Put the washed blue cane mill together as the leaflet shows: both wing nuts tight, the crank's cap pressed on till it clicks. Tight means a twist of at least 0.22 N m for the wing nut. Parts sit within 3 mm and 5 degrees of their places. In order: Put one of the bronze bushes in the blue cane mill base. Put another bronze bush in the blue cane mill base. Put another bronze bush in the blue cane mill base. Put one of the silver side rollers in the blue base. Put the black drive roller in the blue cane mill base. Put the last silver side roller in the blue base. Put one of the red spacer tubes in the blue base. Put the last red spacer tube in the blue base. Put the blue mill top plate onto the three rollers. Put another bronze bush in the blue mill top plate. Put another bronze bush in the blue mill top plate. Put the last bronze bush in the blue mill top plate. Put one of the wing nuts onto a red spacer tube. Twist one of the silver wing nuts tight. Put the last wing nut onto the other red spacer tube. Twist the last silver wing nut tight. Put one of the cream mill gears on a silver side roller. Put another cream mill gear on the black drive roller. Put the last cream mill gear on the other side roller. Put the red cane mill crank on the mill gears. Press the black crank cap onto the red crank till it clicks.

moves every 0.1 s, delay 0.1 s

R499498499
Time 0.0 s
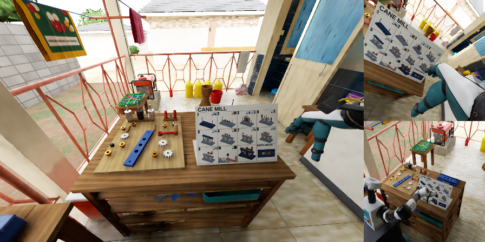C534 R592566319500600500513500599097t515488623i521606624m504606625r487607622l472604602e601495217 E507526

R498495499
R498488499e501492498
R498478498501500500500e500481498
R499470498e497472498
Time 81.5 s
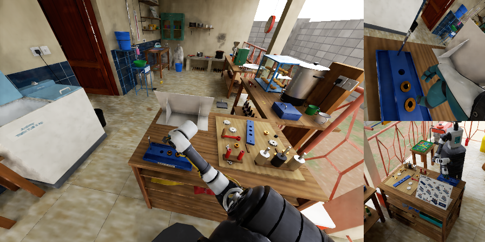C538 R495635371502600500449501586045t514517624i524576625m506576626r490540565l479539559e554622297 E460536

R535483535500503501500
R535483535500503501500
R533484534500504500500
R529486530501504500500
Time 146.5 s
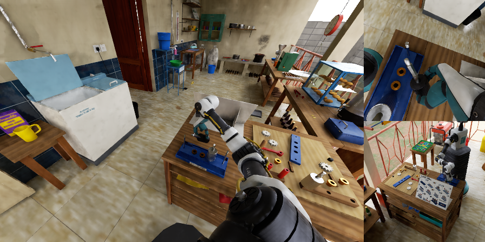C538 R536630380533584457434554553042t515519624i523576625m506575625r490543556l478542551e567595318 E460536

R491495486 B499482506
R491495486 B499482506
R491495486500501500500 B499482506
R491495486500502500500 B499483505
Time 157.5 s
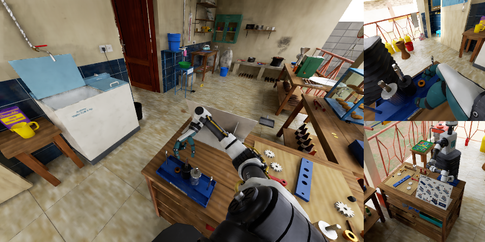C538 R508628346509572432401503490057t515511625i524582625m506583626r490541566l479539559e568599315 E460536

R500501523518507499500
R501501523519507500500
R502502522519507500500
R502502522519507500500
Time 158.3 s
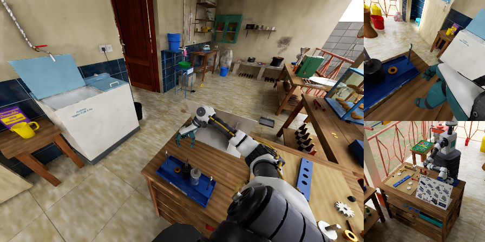C538 R509632367501596474401504511057t515511625i524582625m506583626r490541566l479539559e578591314 E460536

R501501518516505500500t500498500i500503500m500503500
R501500516513505500500
R502499514510505500500
R502494516506507500500
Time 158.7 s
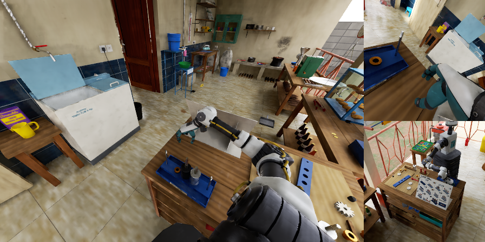C538 R510633376500600495402501519060t515510625i524584626m506585626r490541566l479539559e582588312 E460536

R501488519503509500500
R500485521501509500500
R500486520500508500500
R500490513
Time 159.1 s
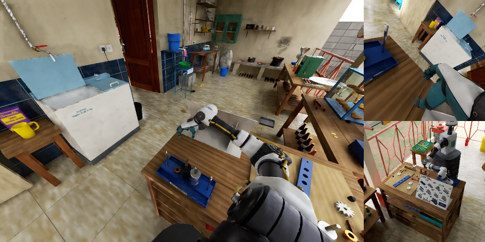C538 R511630384500600500405500530062t515509625i524585625m506586626r490541566l479539559e580589313 E460536

hold
hold
hold
hold
B499503495
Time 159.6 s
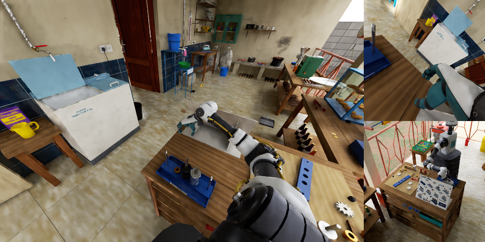C538 R511628387500600500406500533062t515509625i524585625m506586626r490541566l479539559e577591315 E460536

B498509485
B496516474
B494523464
B493529454
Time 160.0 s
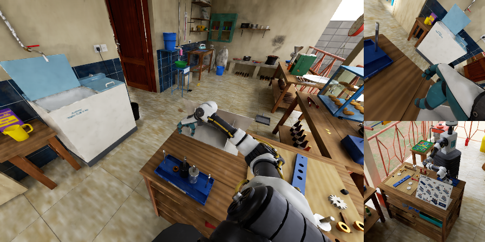C538 R511628386500600499406500533062t515509625i524585625m506586626r490541566l479539559e577591313 E460536

B492534445
B491539437
B491542431
B491546426
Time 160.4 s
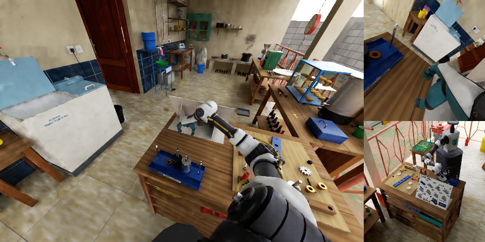C538 R511628387500600500406500533062t515509625i524585625m506586626r490541566l479539559e577591314 E460536

B490548422
B490549420
B490550420
B490549422
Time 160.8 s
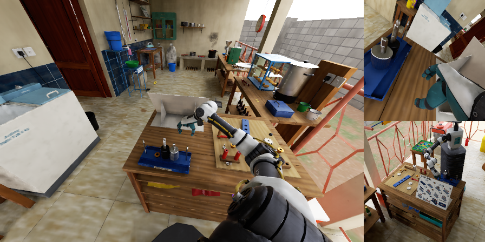C538 R511628387500600500406500533062t515509625i524585625m506586626r490541566l479539559e577591315 E460536

B490548423
B491545427
B491541433
B492536441
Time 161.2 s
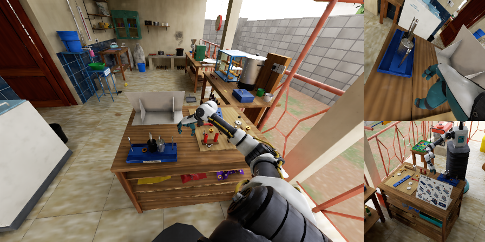C538 R511627387499600500406500533062t515509625i524585625m506586626r490541566l479539559e577591315 E460536

B493532448
B494526458
B495520468
B497513478
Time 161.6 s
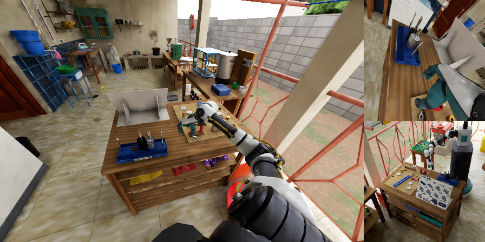C538 R511628388500600500406500533062t515509625i524585625m506586626r490541566l479539559e578591315 E460536

B498507488
hold
R499499500
hold
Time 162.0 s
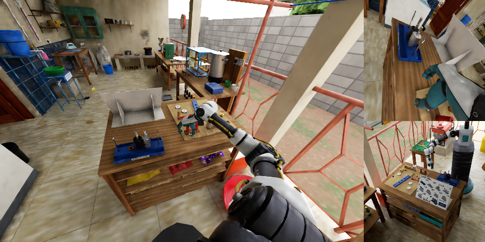C538 R512628388500600500406500533062t515509625i524585625m506586626r490541566l479539559e578591315 E460536

hold
hold
hold
hold
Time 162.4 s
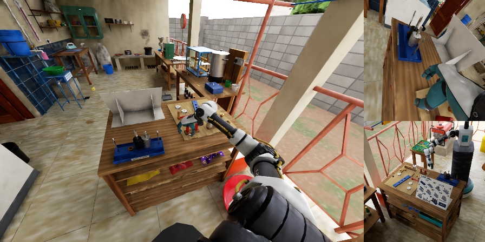C538 R511628387500600500406500533062t515509625i524585625m506586626r490541566l479539559e577591315 E460536

R501498500
R508495507500503500500
R517492515500507500500
R527489524500511500500
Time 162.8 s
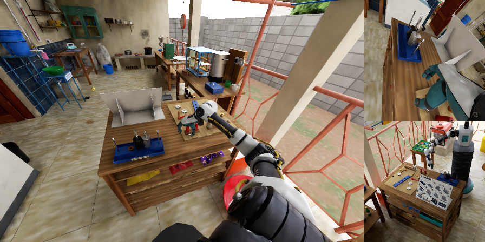C538 R512627388500600500406500534062t515509625i524585625m506586626r490541566l479539559e577591315 E460536

R533487530500513500500
R536485533500514500500
R537485533500514500500
R538485533501515500500
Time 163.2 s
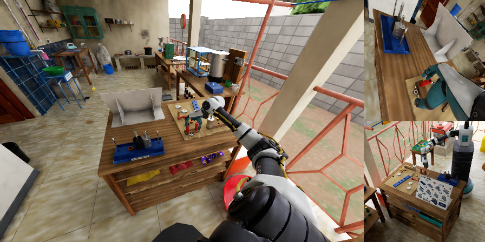C538 R524623400499600499413500550062t515509625i524585625m506586626r490541566l479539559e578585317 E460536

R538485532501516500500
R539485531500516499500
R539485531500516499500
R539485530500516499500
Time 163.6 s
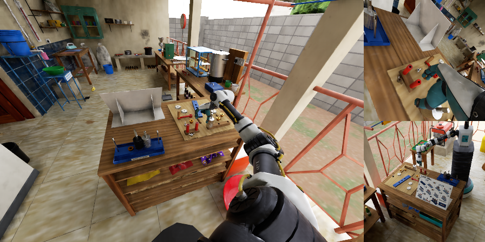C538 R540618413499600499426500567062t515509625i524585625m506586626r490541566l479539559e574583321 E460536

R536486527501515499500
R530488521501512499500
R521491515501508499500
R511494507500505499500
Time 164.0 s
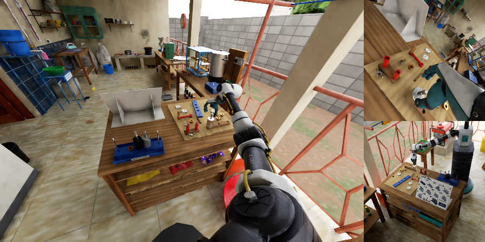C538 R554613424499600499440500580062t515509625i524585625m506586626r490541566l479539559e565579328 E460536

hold
hold
R500497497501500500500
hold
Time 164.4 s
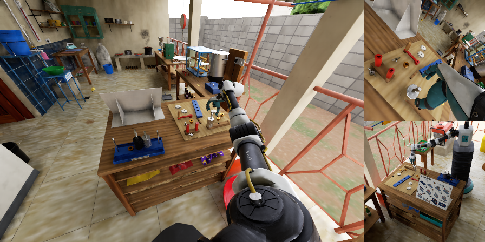C538 R557612427500600499444501583062t515509625i524585625m506586626r490541566l479539559e562577330 E460536

hold
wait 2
R499498497
R499498496
hold
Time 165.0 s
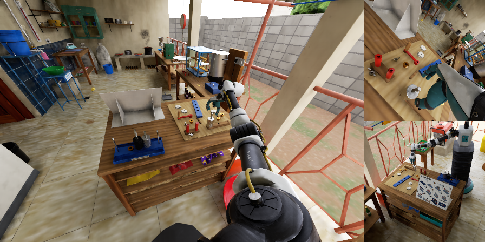C538 R557612427499600500444500583062t515509625i524585625m506586626r490541566l479539559e562577330 E460536

hold
hold
R500503497500499500500
R500510496
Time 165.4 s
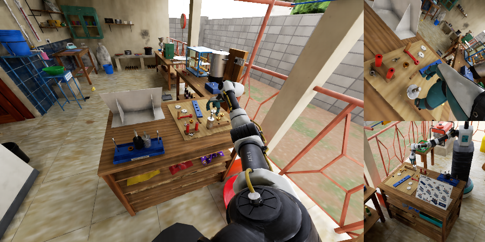C538 R557612426499600500444500583062t515509625i524585625m506586626r490541566l479539559e563578329 E460536

R500517496
R500521497
R500523497
R499523497
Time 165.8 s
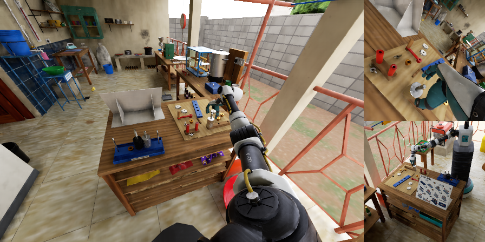C538 R557620426499600499443500582062t515509625i524585625m506586626r490541566l479539559e563580329 E460536

R499521497501500499500
R500518497
R500510497
hold
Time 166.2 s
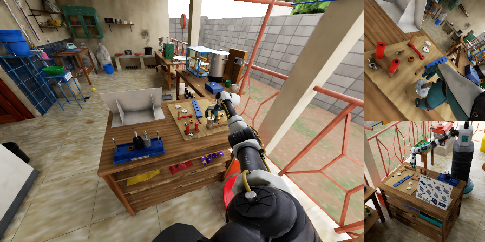C538 R557629426500600500443500582062t515509625i524585625m506586626r490541566l479539559e562583328 E460536

hold
Rt500504500i500495500m500495500
hold
Rm500495500
